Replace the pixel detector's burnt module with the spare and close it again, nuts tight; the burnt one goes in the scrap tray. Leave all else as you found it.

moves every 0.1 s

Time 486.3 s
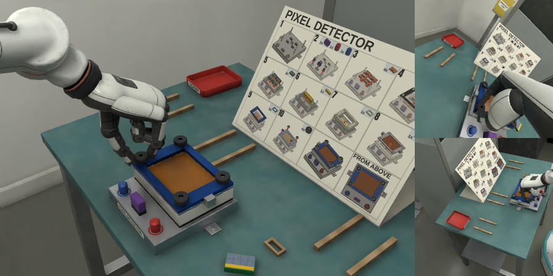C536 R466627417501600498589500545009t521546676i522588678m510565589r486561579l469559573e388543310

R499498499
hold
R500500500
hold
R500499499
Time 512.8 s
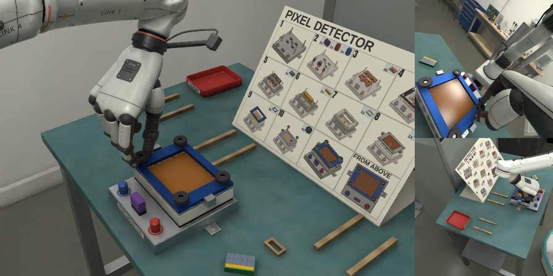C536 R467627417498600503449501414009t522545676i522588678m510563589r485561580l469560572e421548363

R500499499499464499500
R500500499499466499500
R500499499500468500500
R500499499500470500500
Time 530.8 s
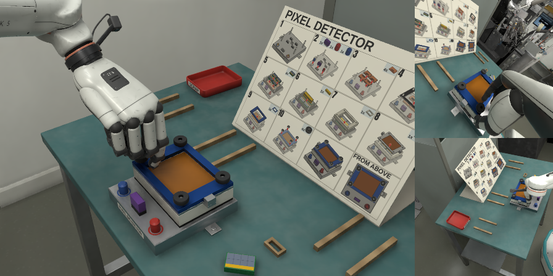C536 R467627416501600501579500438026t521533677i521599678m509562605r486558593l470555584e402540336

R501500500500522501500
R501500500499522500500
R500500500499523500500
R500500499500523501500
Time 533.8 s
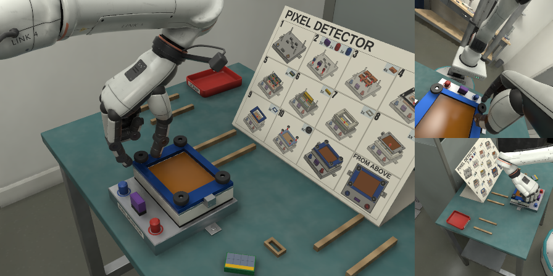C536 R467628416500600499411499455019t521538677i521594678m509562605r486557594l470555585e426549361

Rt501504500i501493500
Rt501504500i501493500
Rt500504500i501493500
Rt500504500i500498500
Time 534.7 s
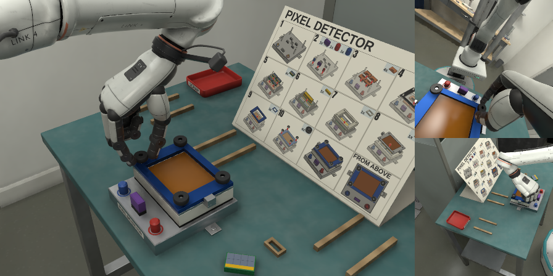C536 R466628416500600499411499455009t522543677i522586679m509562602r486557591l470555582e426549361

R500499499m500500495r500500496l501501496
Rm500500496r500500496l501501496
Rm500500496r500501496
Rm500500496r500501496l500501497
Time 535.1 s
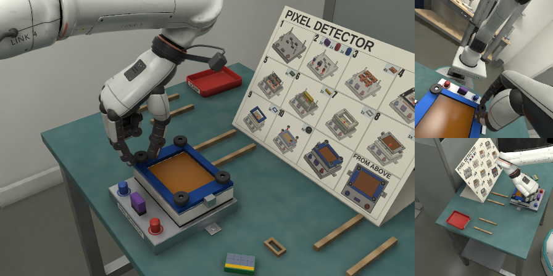C536 R466628416500600499411499455009t522543677i522585679m509562596r486558586l471557577e426548361

Rm500500496r500501496l500501497
Rm500500496r500501496l500501497
R500499499m500500496r500501497l500501497
hold
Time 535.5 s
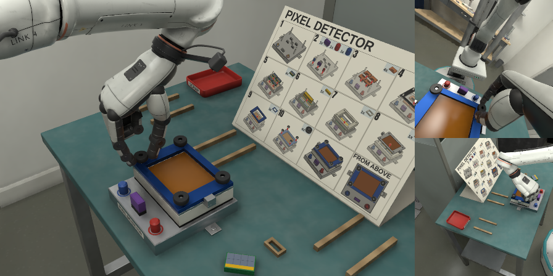C536 R466628416500600499411499455009t522543677i522585679m509562592r486559581l470558573e426548361

Rm500501497r499502498l499501499
hold
hold
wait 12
R499499499500497499500
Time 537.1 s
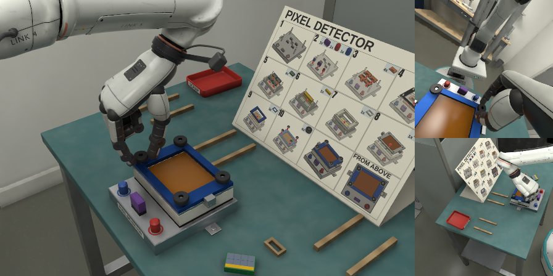C536 R466628416500600499411499455010t522543677i522585679m509563589r485561580l468559572e426548361

R499499499500491499500
R500499499501486500500
R500500499500485500500
R500500499500485500500
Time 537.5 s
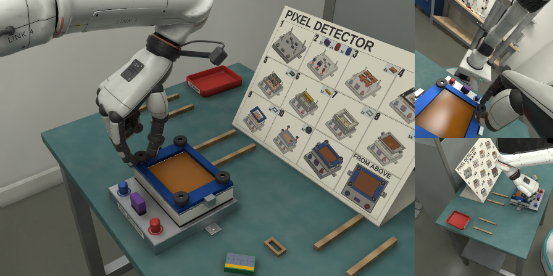C536 R466628416500600500420500439010t522543677i522585679m509563589r485561580l468559572e425548362

R500499499500485500500
R500499499499485500500
R499500499499485500500
R499500499500485500500
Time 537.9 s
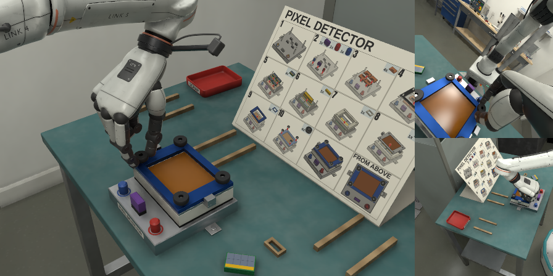C536 R467628416500600499437500423010t523543677i522585679m509563589r485561580l468559572e423549363

R499499499500485500500
R499499499500486499500
R500500499500486499500t498510497m500501500r500501499
R500499499499485500500
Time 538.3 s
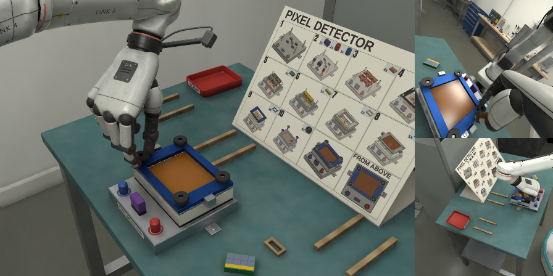C536 R467628416501600500454500411010t523542677i522584679m509563589r485561580l468559572e420548363

R499499499499485500500
R499499499500485500500
R499499499500485500500
R499499499500485500500
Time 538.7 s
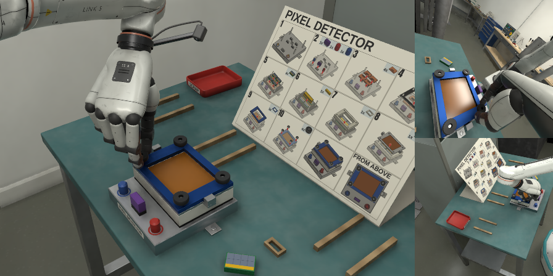C536 R467628416500600500475500403011t522542677i523584679m509564589r486561579l468559572e417547362

R500499499500485500500
R500499499500488499500
R499499499500494499500
hold
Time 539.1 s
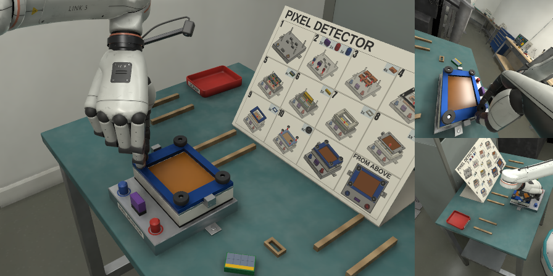C536 R467628416501600499495499400011t522542677i523584679m509564589r486561579l468559572e415546360

hold
R500499499501495500500
R500499499501484500500
R499499498500476500500
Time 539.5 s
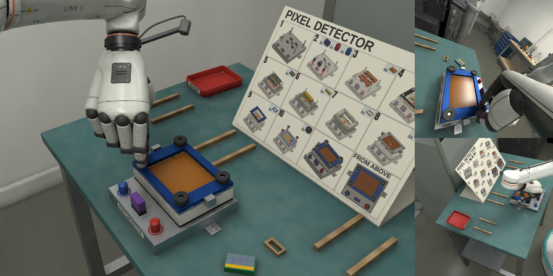C536 R467628416501600500506500400011t522542677i523584679m509564589r486561579l468559572e413545358

R499499499500473500500
R500498499500473500500
R500498499500475500500
R499499499501476499500
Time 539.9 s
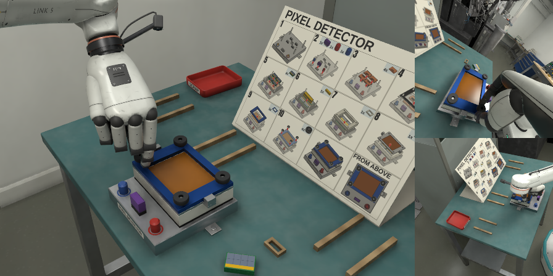C536 R467627416500600499545500411011t522542677i523584679m509564589r486561579l468559572e408542351

R500498499501477499500
R500498499500477500500
R500499499500477500500
R499499499501478499500
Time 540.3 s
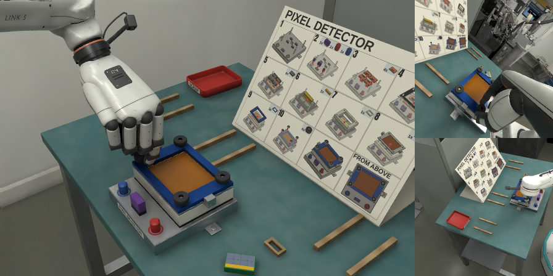C536 R468627417500600499571500429011t522542677i523584679m509564589r486561579l468559572e404540341

R499498499501479499500
R499498498501479500500
R500499499501479500500
R500499499501480500500
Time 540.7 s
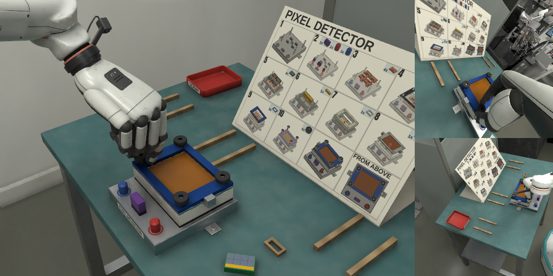C536 R468627417500600500592500460011t522542677i523584679m509564589r486561579l468559572e400540331

R500498499501481500500
R500498499501480500500
R500498499501480500500
R500498499501481500500
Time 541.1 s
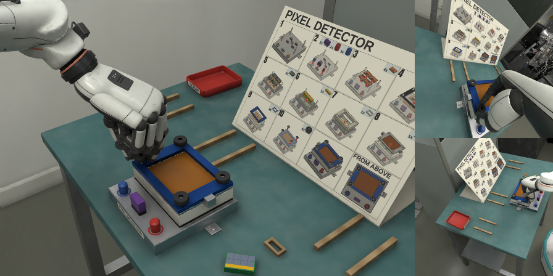C536 R467627417500600500599500489011t522542677i523584679m509564589r486561579l468559572e396540322

R500498499501481500500
R500499499501481500500
R500499499501481500500
R499498499501480500500
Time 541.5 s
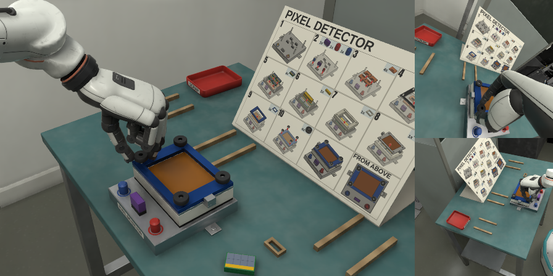C536 R467627418500600499599500515011t522542677i523584679m509564589r486561579l468559572e392542315

R499498499501480500500
R500499499501481500500
R500499498502487500500
R500498498502495500500
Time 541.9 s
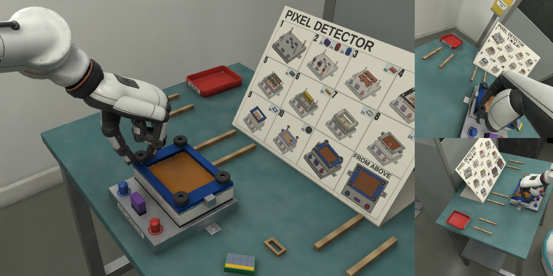C536 R467627418500600500589500545010t522542676i523585679m509564589r486561579l468559572e387543311

hold
hold
R500499499500500500500
hold
hold
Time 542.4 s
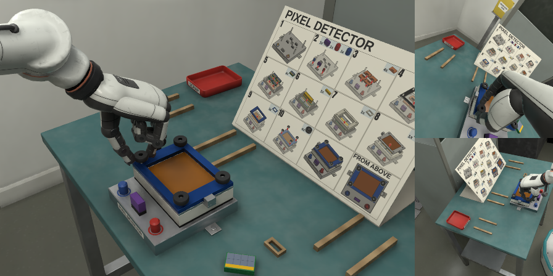C536 R467627418500600500589500546010t522543676i523585679m509564589r486561579l468559572e387543310

R500498499
hold
R501497499
hold
R500500499500500500500
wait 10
R501499500
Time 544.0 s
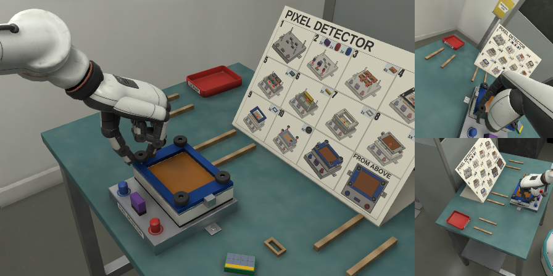C536 R467627418501600500589499546010t522542676i523585679m509564589r486561579l468559572e387543310

hold
hold
R500499499
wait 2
Rt500506499i501493498
Rt500501500i500499500
Rt500499500i500501500
Rt500499500i500501500
Rt500498500i500502500
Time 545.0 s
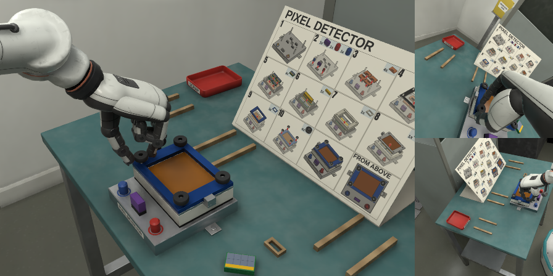C536 R467627418500600500589500546013t522541677i522586679m509564589r486561579l468559572e387543310

Rt500498500i500502500
Rt500493500i499510499m500498504r500498503l501498503
Rt500491500i499513499m500499505r500499505l500499505
Rt500494500i499510500m500499510r500496506l501497505
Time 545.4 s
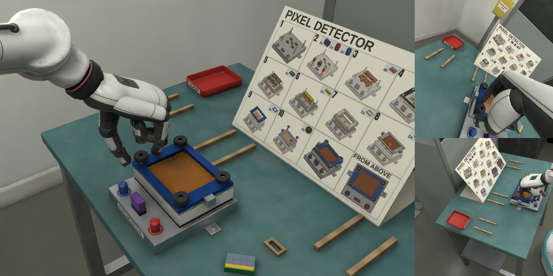C536 R467627418500600500589500546024t522534677i522596678m509563592r486560583l469558575e387543310

Rt500499500m500499506r500498508l501498507
Rt500502500m499499508r500500505l501500504
Rm499499505r500501505l500501504
Ri500499499m500500503r500500503l500500502
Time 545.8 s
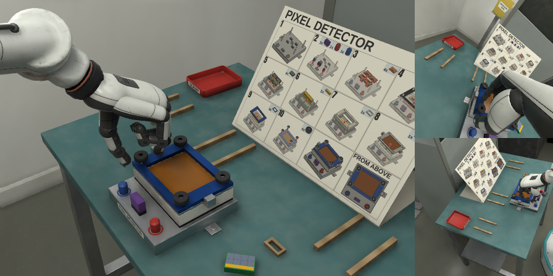C536 R467627418500600500589500546026t522533677i522601679m509561602r486558590l469557582e387543310

Rm500501503l500500502
Rr500499502l501499502
hold
hold
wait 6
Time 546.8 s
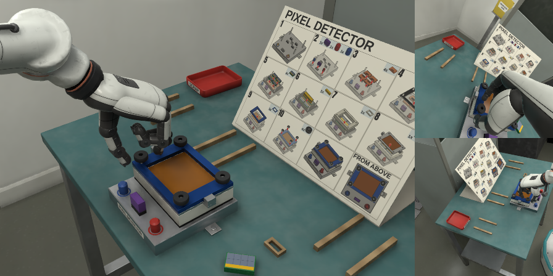C536 R467627418500600500589500546026t522534677i522600678m509562605r486557594l470555585e387543310

R500500500500503500500
R500500499500511500500
R500500499500517500500
R500500499500519500500
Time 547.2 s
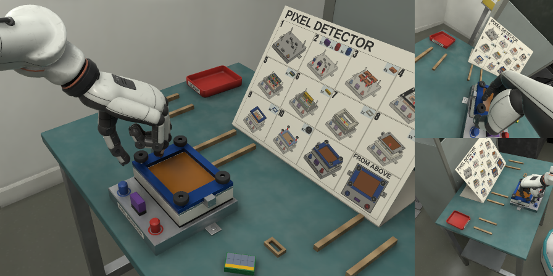C536 R467627417500600500595500533026t522534677i522600678m509562605r486557594l470555585e389543312

R500500500500520500500
R500500500499520500500
R500500500499520500500
R500500499499520500500
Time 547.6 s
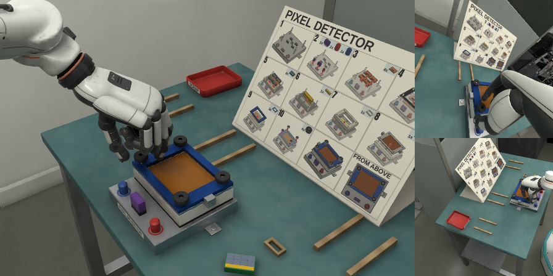C536 R467627417501600501600499499026t522534677i522600678m509562605r486557594l470555585e394541317

R500500500499519500500
R500500500499519500500
R500500499499520500500
R500500499499520501500
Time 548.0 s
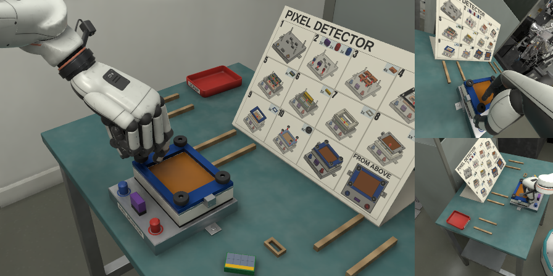C536 R467627417501600500596499473026t522534677i522600678m509562605r486557594l470555585e398540326

R500500500499520501500
R500500500499521500500
R500500499500521500500
R500500499500522501500
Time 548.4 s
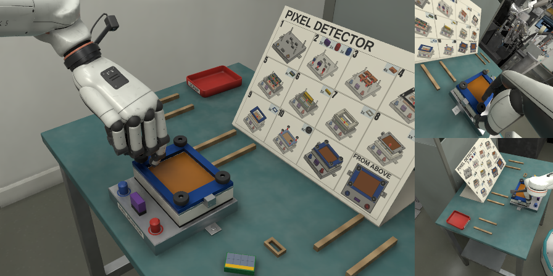C536 R467627417501600500581499441026t522534677i522600678m509562605r486557594l470555585e402540336

R500500499499522501500
R500500500499522501500
R500500499500491500500
hold
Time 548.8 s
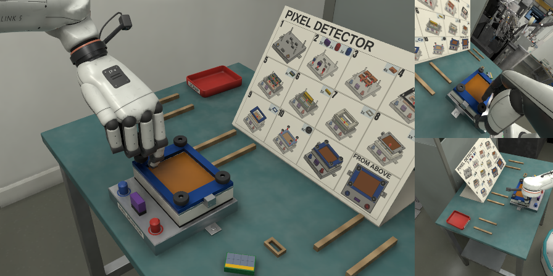C536 R467628417501600499573499432026t522534677i522600678m509562605r486557594l470555585e404540341

R499498497501493500500
hold
R500499500
R500499499500499500500t500494500i500505500
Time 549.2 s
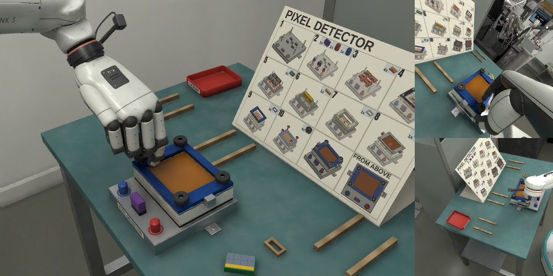C536 R467627417501600500577500437026t522534677i522600678m509562605r486557594l470555585e403540339

R500500499500497500500t500489500i500510500
R500500499500496500500
R500499499500496500500
R500499499500496500500
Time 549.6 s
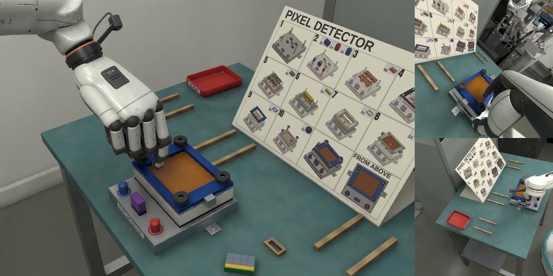C536 R467627417501600500581500441041t522523677i522610678m509562605r486557594l470555585e402540337

R500499499500496500500
R501499500500496500500
R501499500501496500500
R500500499501496500500
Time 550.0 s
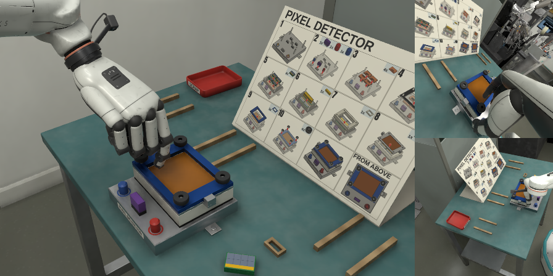C536 R467627417500600501585500447042t522523677i522610678m509562605r486557594l470555585e401540336

R500499499500497500500
hold
hold
hold
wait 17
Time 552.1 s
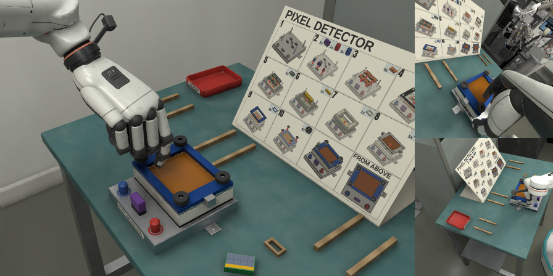C536 R467627417500600500585500448042t522523677i522610678m509562605r486557594l470555585e401540335

R500499499500505500500
R500499499500514500500
R500500500500520500500
R500501500500521500500
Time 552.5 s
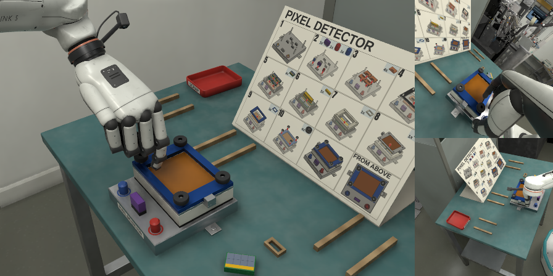C536 R467627417501600501575500433042t522523677i522610678m509562605r486557594l470555585e403540340

R501500499500522500500
R501500499500523501500
R500500499499523501500
R500500499499524500500
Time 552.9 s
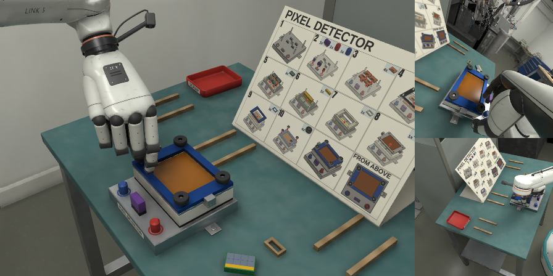C536 R467627417501600500547500412042t522523677i522610678m509562605r486557594l470555585e407542350

R501500499500524500500
R501500499500525501500
R500500499500525501500
R500500499500526500500
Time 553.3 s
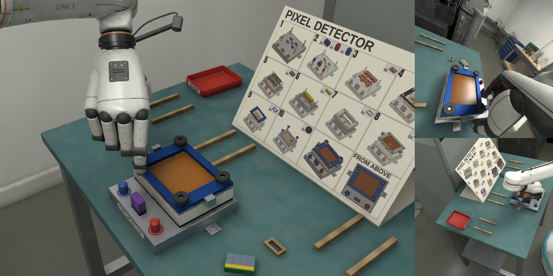C536 R467627417501600500506500400042t522523677i522610678m509562605r486557594l470555585e413544358

R500500499500526500500
R501500499500526501500
R501500499500526501500
R500500499500526501500
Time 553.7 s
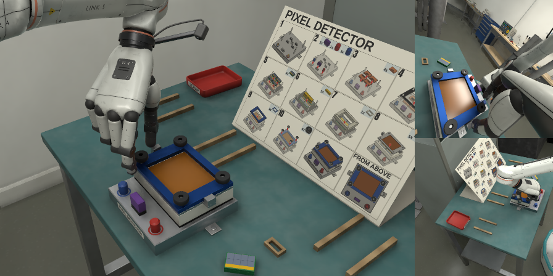C536 R467627417501600499471500404042t522523677i522610678m509562605r486557594l470555585e419547363

R500500499500526500500
R500499498501526500500
R500500498501526500500
R500499498501525500500
